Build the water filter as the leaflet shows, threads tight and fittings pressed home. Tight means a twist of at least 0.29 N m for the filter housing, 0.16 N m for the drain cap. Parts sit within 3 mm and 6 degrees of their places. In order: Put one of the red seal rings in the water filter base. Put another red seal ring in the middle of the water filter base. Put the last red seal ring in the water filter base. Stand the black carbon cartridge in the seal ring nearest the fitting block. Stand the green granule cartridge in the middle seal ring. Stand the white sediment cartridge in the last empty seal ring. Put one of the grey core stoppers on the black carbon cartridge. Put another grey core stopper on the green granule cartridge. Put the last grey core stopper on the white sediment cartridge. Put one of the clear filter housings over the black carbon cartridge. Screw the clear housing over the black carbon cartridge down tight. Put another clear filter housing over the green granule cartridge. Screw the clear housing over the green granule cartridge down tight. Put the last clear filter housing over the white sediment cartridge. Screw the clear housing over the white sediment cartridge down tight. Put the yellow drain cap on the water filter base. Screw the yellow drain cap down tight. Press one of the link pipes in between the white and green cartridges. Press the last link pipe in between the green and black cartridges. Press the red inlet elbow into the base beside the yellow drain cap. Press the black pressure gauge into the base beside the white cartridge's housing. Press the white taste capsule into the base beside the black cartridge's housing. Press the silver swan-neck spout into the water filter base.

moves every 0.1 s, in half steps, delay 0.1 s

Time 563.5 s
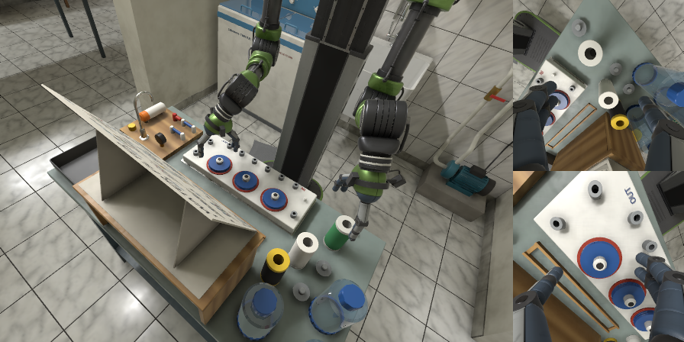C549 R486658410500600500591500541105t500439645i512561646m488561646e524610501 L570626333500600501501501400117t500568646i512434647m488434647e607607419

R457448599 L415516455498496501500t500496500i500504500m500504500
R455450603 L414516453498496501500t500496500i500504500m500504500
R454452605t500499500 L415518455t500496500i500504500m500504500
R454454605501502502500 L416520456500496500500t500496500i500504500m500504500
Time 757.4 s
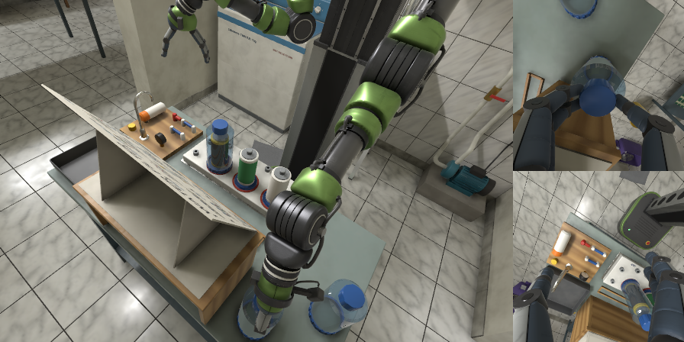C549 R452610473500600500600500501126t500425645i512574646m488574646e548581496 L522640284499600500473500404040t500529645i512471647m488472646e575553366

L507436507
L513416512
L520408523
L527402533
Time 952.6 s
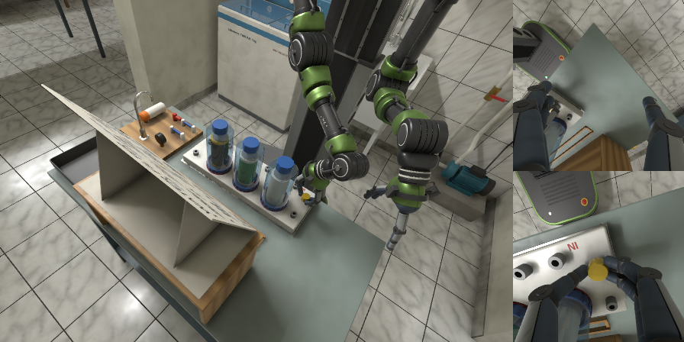C549 R564671373500600500564500423019t500479645i512516646m488515646e549577433 L599635335500600500504500400126t500575645i512427647m488427647e618598434

R500500503500586500500t500510497i500492497m500491497
R500500503501588499500t500512496i500491497m500489496
R500500503501588499500t500513496i500490497m500488496
R500500503501588499500
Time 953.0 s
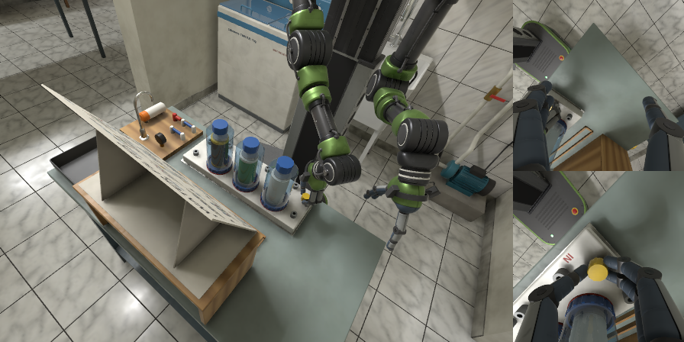C549 R564671373500600500523500403019t500479645i512515646m488515646e547575429 L599635335500600500504500400126t500575645i512427647m488427647e618598434

R500500503499588499500
R500500503499588499500
R500500503499586499500
R500498503500576500500
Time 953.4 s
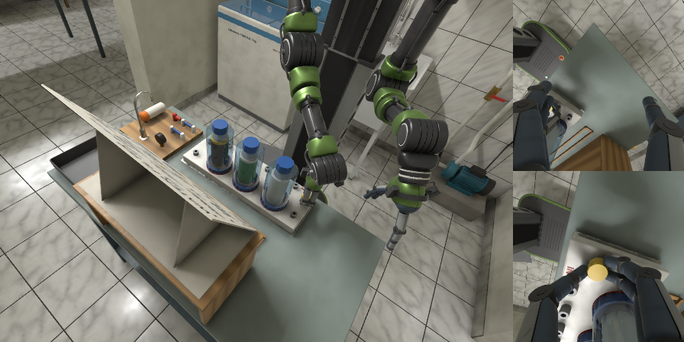C549 R564671373500600500476500403019t500479645i512515646m488514646e542577432 L599635335500600500504500400126t500575645i512427647m488427647e618598434

R500498503500560500500
R500498503500538500500
R500500503499520499500
hold
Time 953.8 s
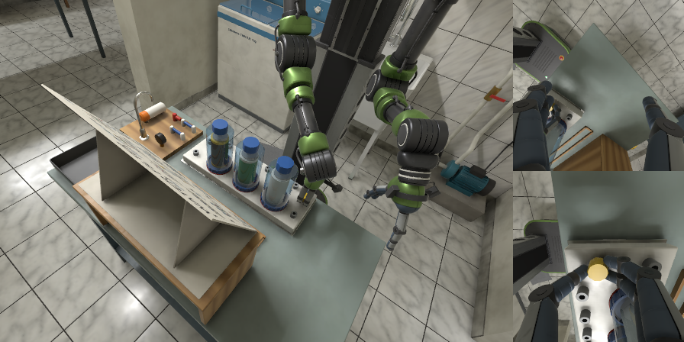C549 R564671373499600500448500415019t500479645i512515646m488514647e539581436 L599635335500600500504500400126t500575645i512427647m488427647e618598434

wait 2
Rt500510497i500492497m500491497
Rt500503499i500497499m500497499
Rt500499500i500501500m500501500
Rt500498500i500502500m500502500
Rt500497500i500503500m500503500
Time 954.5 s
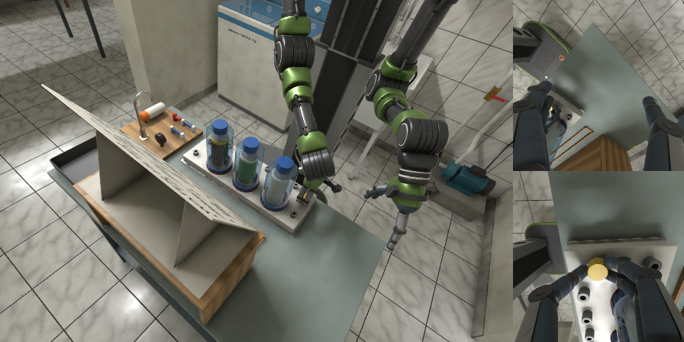C549 R564671373500600500446500416022t500477645i512516646m488516647e539582437 L599635335500600500504500400126t500575645i512427647m488427647e618598434

Rt500496500i500504500m500504500
R500498503t500494500i500509500m500511500
Rt500497501m500509500
Rt500500501
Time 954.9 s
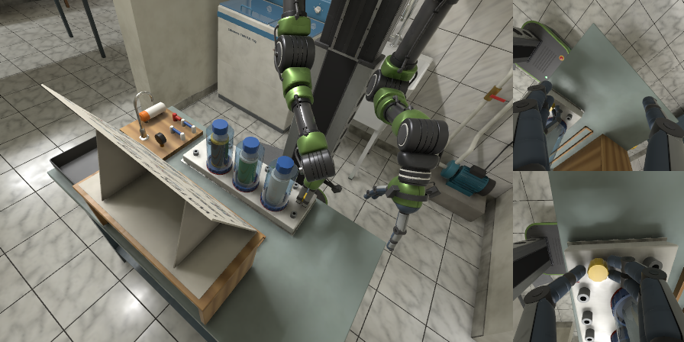C549 R564671373500600500446500416033t500472645i512523647m488523647e539582437 L599635335500600500504500400126t500575645i512427647m488427647e618598434

hold
R500498503500498500500t500501500
R500498503500486500500
R499498501500466500500
R499498501500440500500
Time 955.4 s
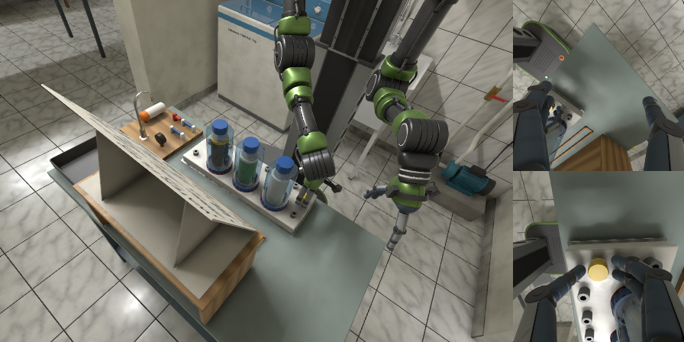C549 R564671373500600500448500415036t500473646i512526647m488527647e539582437 L599635335500600500504500400126t500575645i512427647m488427647e618598434

R499498501500418500500
R502498504500406500500
R502498504500398500500
R502498504501396501500
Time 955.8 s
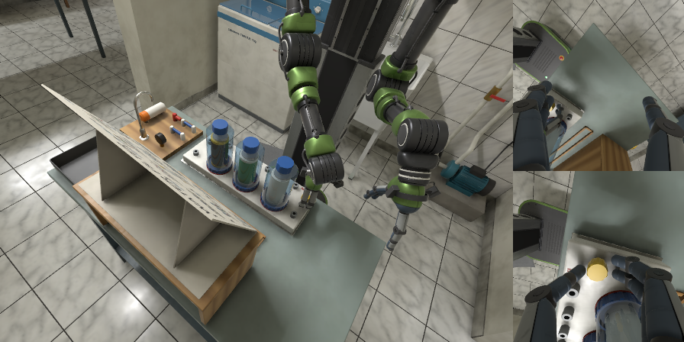C549 R564671373500600499482499402036t500473646i512526647m488527647e542578432 L599635335500600500504500400126t500575645i512427647m488427647e618598434

R500498506501394501500
R500496503501394501500
R499498504501398501500
R500498503500410500500
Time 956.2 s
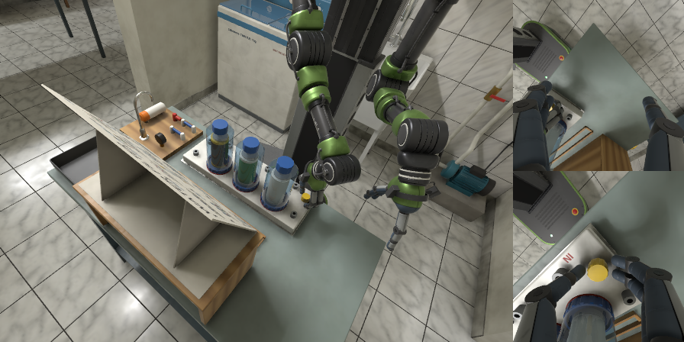C549 R564671373501600500538500408037t500473646i512526647m488527647e547575430 L599635335500600500504500400126t500575645i512427647m488427647e618598434

R499498504499428501500
R499496504499446501500
R499496504499462501500
R500498503
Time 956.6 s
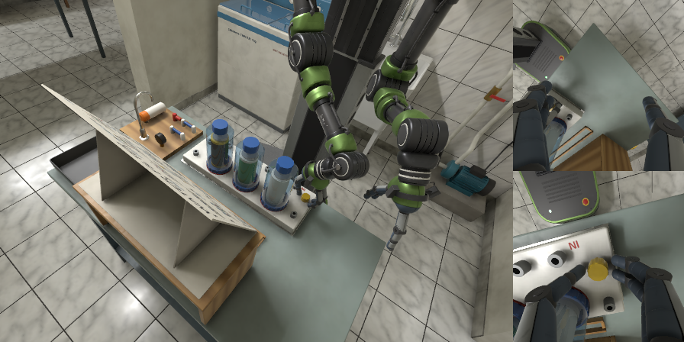C549 R564671373501600500574500432037t500473646i512526647m488527647e549578434 L599635335500600500504500400126t500575645i512427647m488427647e618598434

R500498503500488500500
hold
Rt500504500i500496500m500495500
Rt500505500i500495500
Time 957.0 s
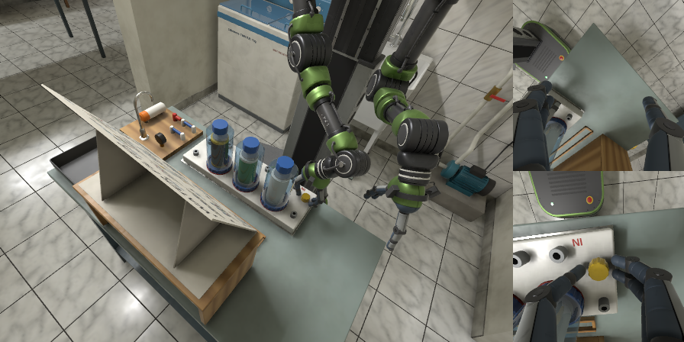C549 R564671373500600500580500440037t500473646i512526647m488527647e549579436 L599635335500600500504500400126t500575645i512427647m488427647e618598434

Rt500505500i500495500m500494500
Rt500505500i500495500m500494500
Rt500505500i500495500m500494500
Rt500500499i500495500m500494500
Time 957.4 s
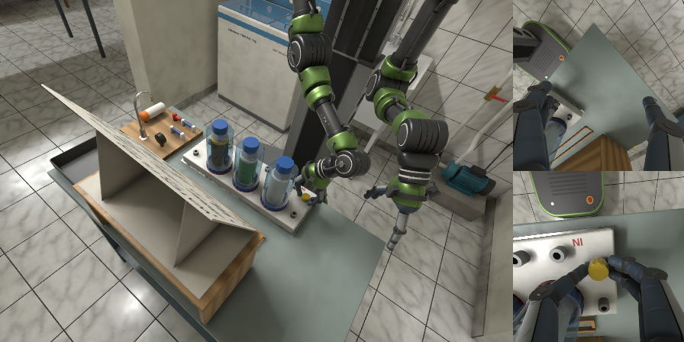C549 R564671373500600500580500440026t500478646i512521646m488521647e549579436 L599635335500600500504500400126t500575645i512427647m488427647e618598434

Rt500499500i500495500m500494500
Ri500495500m500499500
Rt500504499i500499499m500497498
Rt500511497i500496498m500493497
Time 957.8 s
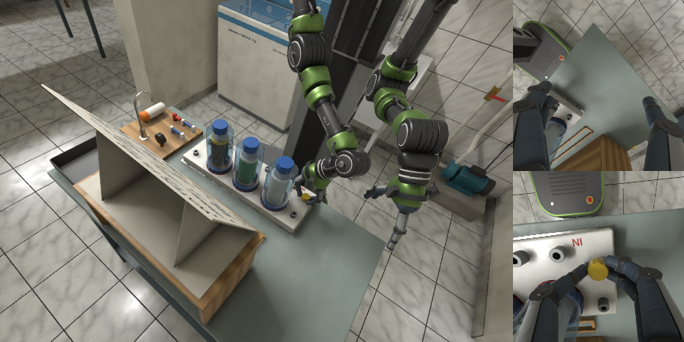C549 R564671373500600500580500440022t500477646i512517647m488517648e549579436 L599635335500600500504500400126t500575645i512427647m488427647e618598434

Rt500516494i500492496m500489496
Rt500516494i500490496m500488496
R500498503500502500500i500489496m500487495
R501498501500508500500
